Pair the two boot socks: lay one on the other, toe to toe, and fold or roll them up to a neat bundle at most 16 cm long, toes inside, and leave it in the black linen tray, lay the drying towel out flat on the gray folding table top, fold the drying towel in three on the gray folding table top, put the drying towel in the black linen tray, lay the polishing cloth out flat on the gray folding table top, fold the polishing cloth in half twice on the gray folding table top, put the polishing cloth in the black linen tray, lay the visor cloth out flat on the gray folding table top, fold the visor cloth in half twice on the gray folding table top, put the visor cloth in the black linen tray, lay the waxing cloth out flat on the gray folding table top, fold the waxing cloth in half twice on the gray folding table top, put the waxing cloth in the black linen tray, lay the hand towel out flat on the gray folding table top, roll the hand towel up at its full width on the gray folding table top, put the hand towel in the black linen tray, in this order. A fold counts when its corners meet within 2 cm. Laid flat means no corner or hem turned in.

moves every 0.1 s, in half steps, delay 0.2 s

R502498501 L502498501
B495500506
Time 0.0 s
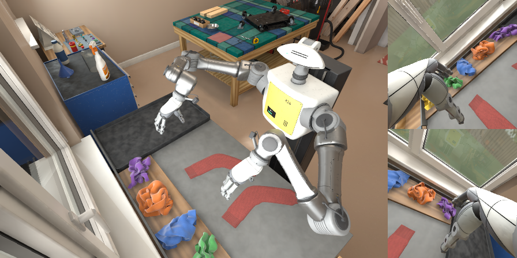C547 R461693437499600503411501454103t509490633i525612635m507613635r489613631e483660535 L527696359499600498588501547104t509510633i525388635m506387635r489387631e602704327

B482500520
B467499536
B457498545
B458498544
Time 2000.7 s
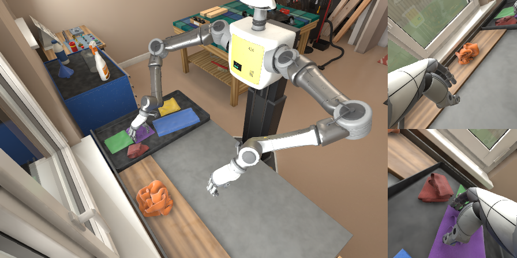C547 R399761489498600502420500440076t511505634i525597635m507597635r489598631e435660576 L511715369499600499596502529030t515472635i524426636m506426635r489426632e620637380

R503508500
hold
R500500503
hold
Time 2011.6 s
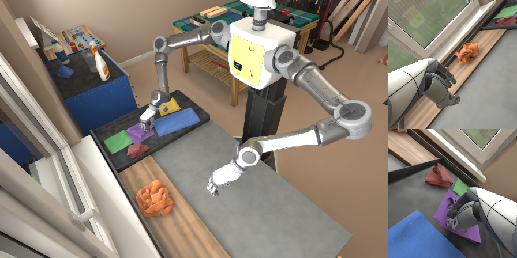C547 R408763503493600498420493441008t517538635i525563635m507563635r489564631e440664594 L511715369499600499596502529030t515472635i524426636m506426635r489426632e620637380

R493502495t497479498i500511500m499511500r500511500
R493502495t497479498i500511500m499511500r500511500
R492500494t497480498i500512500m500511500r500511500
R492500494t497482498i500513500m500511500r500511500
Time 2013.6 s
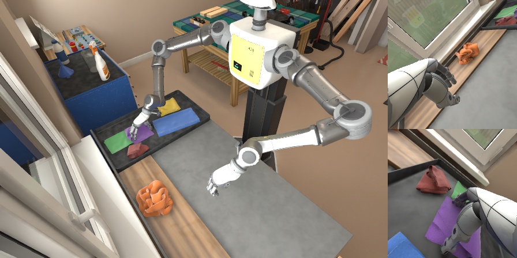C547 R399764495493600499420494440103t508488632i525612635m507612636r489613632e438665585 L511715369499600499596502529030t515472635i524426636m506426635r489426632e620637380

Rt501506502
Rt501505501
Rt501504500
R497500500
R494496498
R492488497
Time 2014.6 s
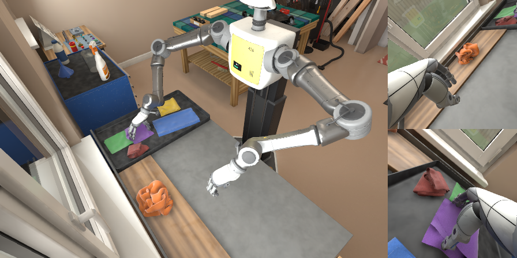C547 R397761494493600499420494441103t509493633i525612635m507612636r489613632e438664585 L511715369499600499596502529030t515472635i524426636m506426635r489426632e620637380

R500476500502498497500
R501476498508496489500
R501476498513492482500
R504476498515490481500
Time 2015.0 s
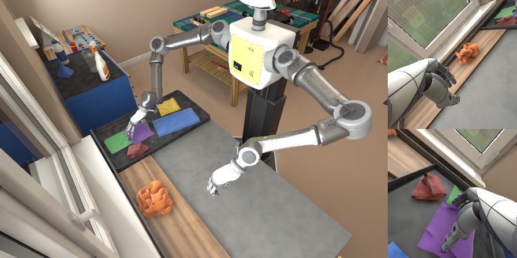C547 R397756494495600500420496440103t509490633i525613634m507613635r489613632e437660585 L511715369499600499596502529030t515472635i524426636m506426635r489426632e620637380

R506476499515492481500e485430448
R508478499513494485500
R506482499510496490500
R504488501505496493500
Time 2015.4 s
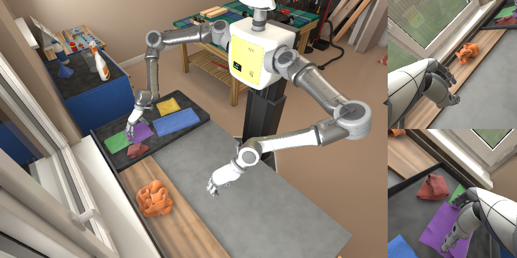C547 R398752494508599510425512435103t509490633i525613634m507613635r489613632e434648577 L511716369499600499596502529030t515472635i524426636m506426635r489426632e620638380

R503496502502498497500
R500498503
hold
Rt500502501i500495501m500498500r500498500
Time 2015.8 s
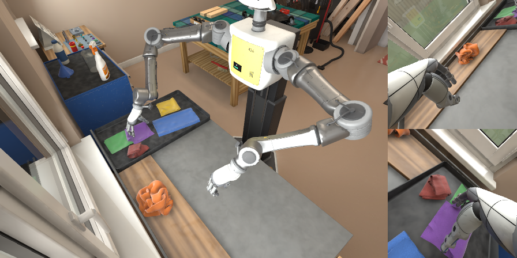C547 R399750494512598514427518434103t509490633i525613634m507613635r489613632e433642573 L511715369499600499596502529030t515472635i524426636m506426635r489426632e620638380

R498500496500502503500t501505501i500492501m500495500r500495500
R494500491500502507500t501508501i500489501m500492500r500492500
R491502484500502510500t502509500i500489500m500490500r500490500
R491504479501502513500t502510500i500489500m500489500r500489500
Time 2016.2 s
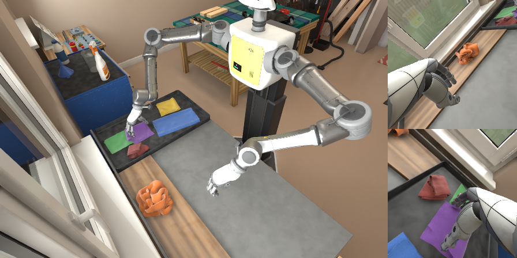C547 R398750493511598514426517435098t509494634i525606636m506609635r489610632e433642572 L511715369499600499596502529030t515472635i524426636m506426635r489426632e620638380

R492506480502502514500t502509500i500490500m500489500r500489500
R493508483502502514500t502510500i500490500m500489500r500489500
R495508487500502514500t502510500i500489500m500489500r500489500
R500510490500502514500t502510500i500496500m500489500r500489500
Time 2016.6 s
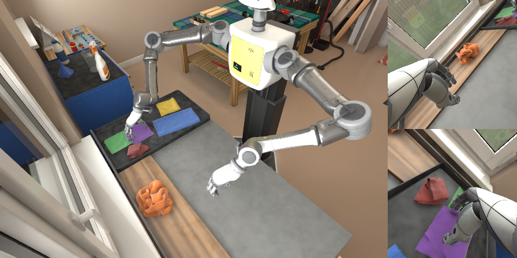C547 R396752489502599515424511436072t511505634i525592636m506596635r489596632e433646569 L511715369499600499596502529030t515472635i524426636m506426635r489426632e620638380

R502512494501504513500t501509500i500496500m500495500r500495500
R503514495501504513500t500503500i500497500m500495500r500496500
R507518497500502510500t500503500
R507518497500502510500t500502500
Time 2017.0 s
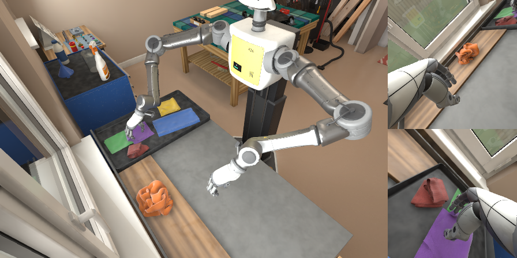C547 R395754486493599515422504438051t513517634i525585636m506585636r489585632e433651568 L511715369499600499596502529030t515472635i524426636m506426635r489426632e620638380

R506520499500502510500t501511498i500494499m500496499
R507522500499502509500t500501500i500500499m500500499e506526487
R506520502500502507500i500501500m500501500
R505516503501502506500
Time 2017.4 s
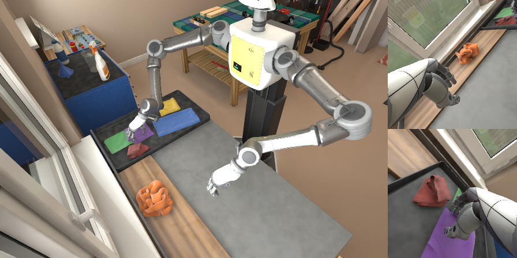C547 R395758485486598516420498439040t514523633i525579635m506581635r489583632e434657567 L511715369499600499596502529030t515472635i524426636m506426635r489426632e620638380

hold
hold
hold
R502504501
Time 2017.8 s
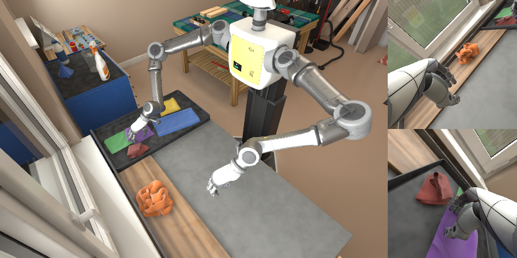C547 R396761485483597517420496440046t513520634i525582635m506582635r489583632e435660565 L511715369499600499596502529030t515472635i524426636m506426635r489426632e620637380

R500508500
R500510500
R500506503
hold
hold
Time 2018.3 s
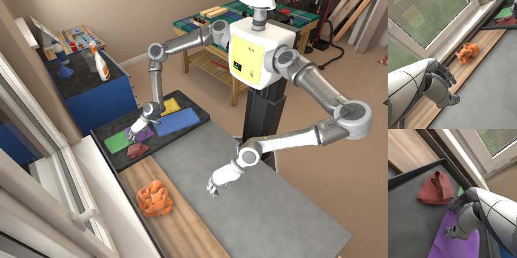C547 R396763485483597517420496440046t513520634i525582635m506582635r489583632e436661565 L511715369499600499596502529030t515472635i524426636m506426635r489426632e620637380

R500502503
hold
hold
hold
R500504503
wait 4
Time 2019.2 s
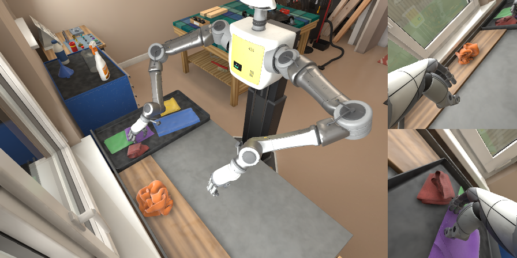C547 R396763485483597517420497440047t513519634i525582635m506582635r489583632e436661565 L512715369499600499596502529030t515472635i524426636m506426635r489426632e620637380

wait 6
R500502503500500500500
hold
hold
R502504504
hold
hold
hold
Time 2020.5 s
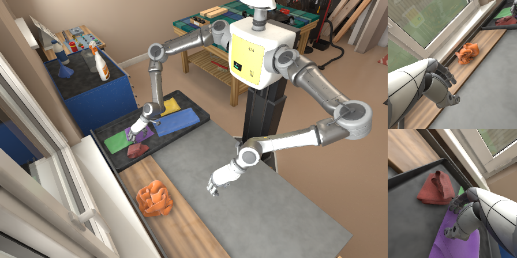C547 R396763485483597517420497440047t513519634i525582635m506582635r489583632e436661564 L512715369498600499596502529030t515472635i524426636m506426635r489426632e620637380

Rt500498500i500502500m500502500r500501500
R505504506t499494500i500505500m500505500r500505500
R509504509t498490500i500509500m500508500r500508500
R512504511500500500500t498485500i500511500m500510500r500510500
R512504511t497481499i500511500m500511500r500511500
R512502511t497480498i500511500m500511500r500511500
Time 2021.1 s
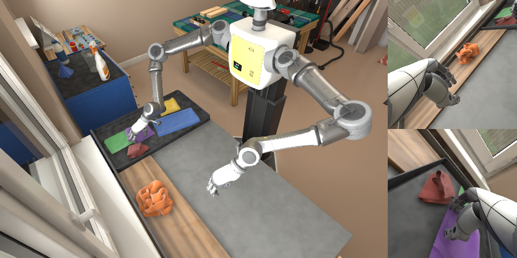C547 R397763486484597517420497440058t513515634i525589635m506589635r489589632e436661565 L511715369499600499596502529030t515472635i524426636m506426635r489426632e620637380

R512502511498500499500t497480497i500511500m500511500r500511500
R513502509t497482497i500511500m500511500r500511500
R511502508501502498500t498486496i500509500m500511500r500511499
R511502508t499490496m500508500r500509499
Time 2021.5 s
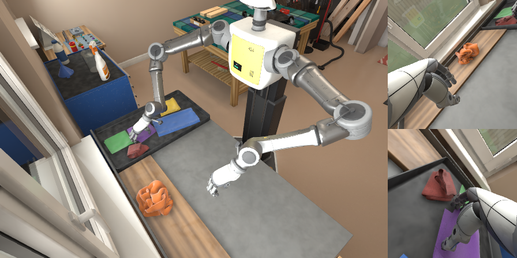C547 R399764487484597517420498440096t509491632i525603636m507603635r489603632e436661567 L511715369499600499596502529030t515472635i524426636m506426635r489426632e620637380

R511502508t500504501i500503499
R511502508t501509504i500502499r500502500
R510504510t501510504
R507504507i500503499
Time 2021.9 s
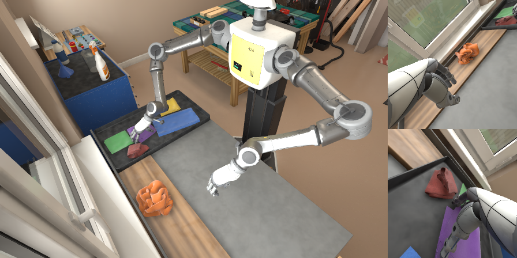C547 R401764488485597518419498441103t508482630i525611635m507612636r489614631e436662568 L511715369499600499596502529030t515472635i524426636m506426635r489426632e620637380

R504504505t500504501
Ri501504499
Rt500504502
hold
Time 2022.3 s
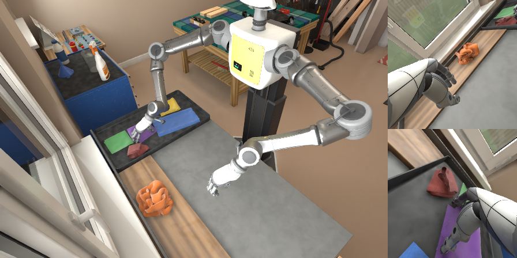C547 R403764489485597518419498441103t508488632i524612635m507612636r489614631e436662568 L512715369498600499596502529030t515472635i524426636m506426635r489426632e620637380

hold
R500500503t501504501
R502494504
R500486503t501504501i500499500
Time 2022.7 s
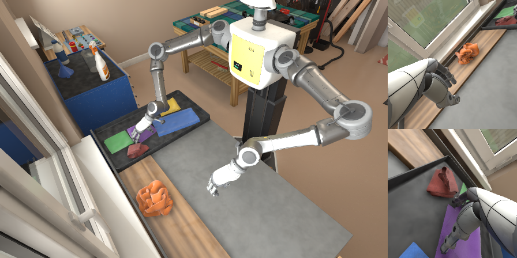C547 R403764489485597518419499441103t509489633i525614634m507612635r489614631e436662568 L512715369499600499596502529030t515472635i524426636m506426635r489426632e620637380

R499480502i500498501
R499476502t500499500
R500476500498498499500t500498500
R499476502499498492500t500498499
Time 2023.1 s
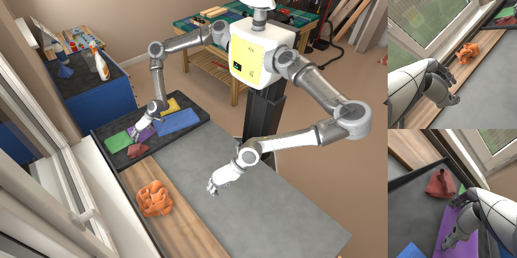C547 R402762489485597518419499441103t509493634i525613635m507612635r489614631e435660569 L511715369499600499596502529030t515472635i524426636m506426635r489426632e620637380

R497476505499496484500t500499500
R494478508497494481500
R494478508496494478500
R492476511496496478500
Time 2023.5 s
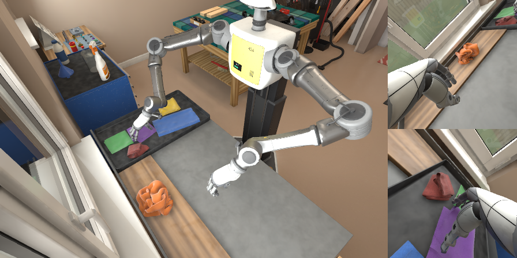C547 R402757489492598517421504439103t509490633i525612635m507612635r489614631e434655571 L511715369499600499596502529030t515472635i524426636m506426635r489426632e620637380

R491476509496496478500e495456494
R493480510497496481500
R495482507498496486500
hold
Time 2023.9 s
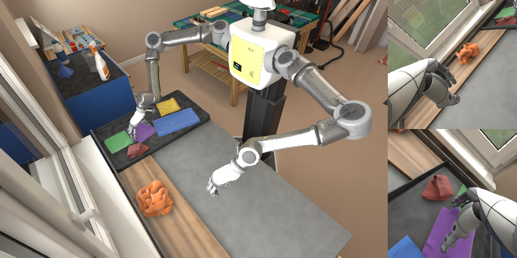C547 R401753491507599514425515436103t509490633i525612635m507612635r489614631e433648572 L511715369499600499596502529030t515472635i524426636m506426635r489426632e620638380

hold
hold
hold
R500500500502500504500t500503501i500496501m500497500r500496500
R500502497503502510500t501506501i500492501m500493500r500493500
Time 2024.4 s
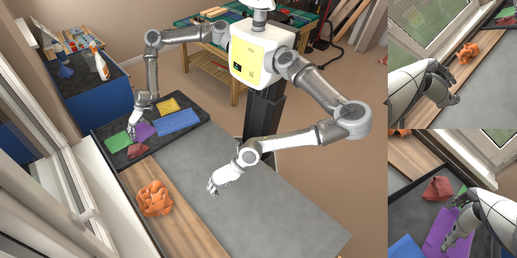C547 R401751491511598514426518435103t509490633i525612635m507612635r489614631e433644572 L511715369499600499596502529030t515472635i524426636m506426635r489426632e620638380

R501504496504502515500t501509501i500490501m500490500r500490500
R502506494506502519500t502509500i500490500m500489500r500489500
R503508492508502520500t501509499i500491499m500489500r500489500
R505510493508502520500t501508499i500491499m500489500r500489500
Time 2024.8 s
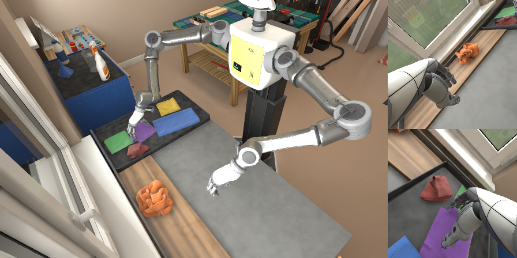C547 R400752491504599516424513436089t510498634i525603636m506604635r489605631e433646572 L511715369499600499596502529030t515472635i524426636m506426635r489426632e620638380

R506510495507502522500t501509500i500491500m500489500r500489500
R508512496508502520500t502510500i500491500m500489500r500489500
R508516499507502517500t502511500i500490500m500489500r500489500
R510518497506502516500t502510500i500494500m500495500r500495500
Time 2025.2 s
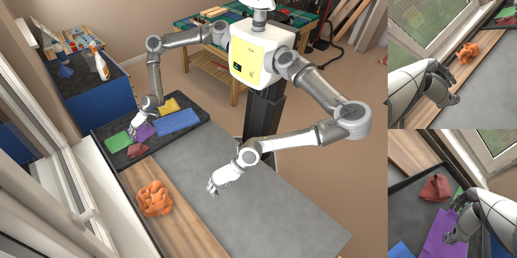C547 R400754489489597522422505438065t512509634i525591636m506590635r489591631e433651569 L511715369499600499596502529030t515472635i524426636m506426635r489426632e620638380

R511520498506504516500t500503500i500495500m500495500r500495500
R516522499507504515500t500503500i500496500e506526470
R512524501505502513500t500503500
R508522499504502512500t500508499i499495499m500498499
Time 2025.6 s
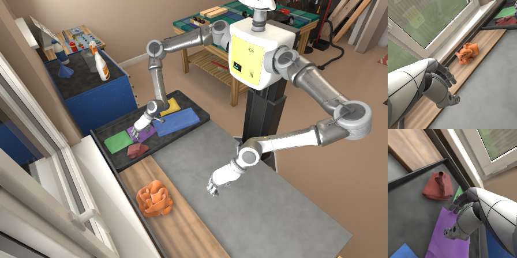C547 R402758489478594527420499440047t513518634i525582636m506581636r489582631e434656565 L511715369499600499596502529030t515472635i524426636m506426635r489426632e620638380

R506518502t500500501i500499500m500499500
R506512502t500501500i500499500m500499500
Rt500498500i500502500m500501500
R500500503i500501500
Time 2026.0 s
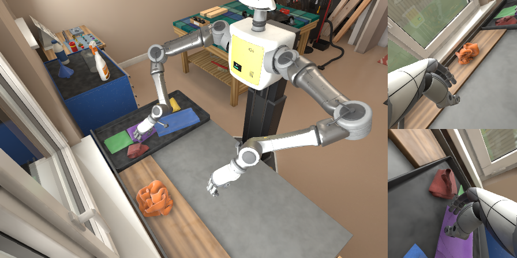C547 R403763488473592529420495441040t514522634i525578635m506579635r489581631e436661561 L511715368499600499596502529030t515472635i524426636m506426635r489426632e620638380

hold
hold
hold
R500500503t500500501
R500502503
R500504503
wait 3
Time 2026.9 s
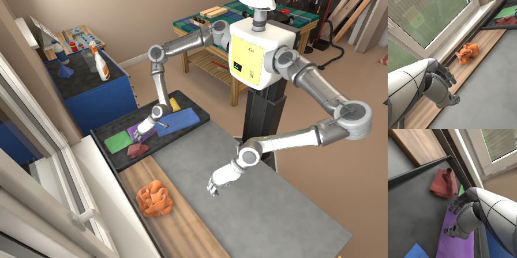C547 R403763488473592529420495441042t514522634i525580635m506580635r489581631e436662561 L512715369498600499596502529030t515472635i524426636m506426635r489426632e620638380

hold
R500506503
hold
R500504503
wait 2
Rt500500499
R500504503500500500500
R500504503501500498500
hold
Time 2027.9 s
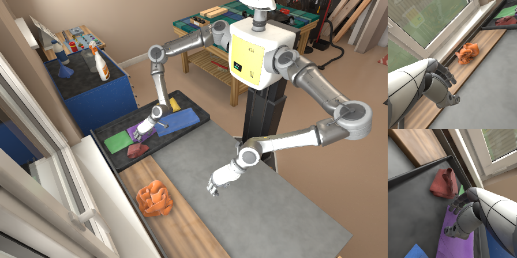C547 R403763488473592529420495441042t514521634i525579635m506580635r489581631e436662560 L512715369499600499596502529030t515472635i524426636m506426635r489426632e620638380

R502504504501500498500t500502500i500499500r500497500
Rt500507500i500497500m500498500r500495500
Rt501511498i500494499m500497499r500495500
R501506506t501510498
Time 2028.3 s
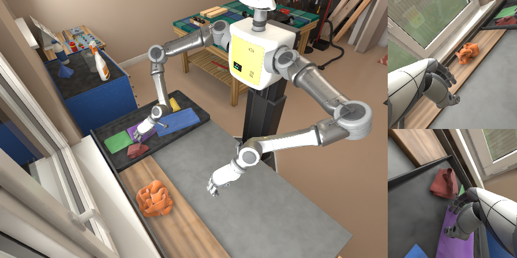C547 R403763488474592530420496441041t514522634i524579635m506580635r489579631e436662560 L512715369499600499596502529030t515472635i524426636m506426635r489426632e620638380

Rt500505499m500498500r500497500
Rt499499501i500498501
R502504504t499497502r500498500
Rt499497501r500498500
Rm500499500r500497500
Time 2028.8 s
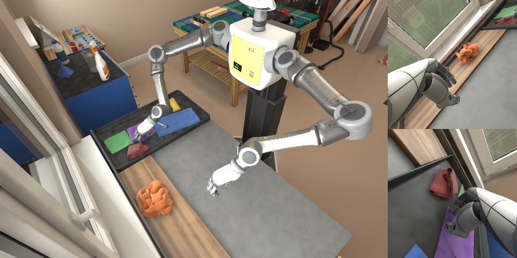C547 R403763488473592530420496440029t516531633i524576635m506577635r489574631e436662560 L512715368499600499596502529030t515472635i524426636m506426635r489426632e620638380

Ri501498500m500498500
Ri501499500
R501506506500500500500t500498501
hold
Rr500499500
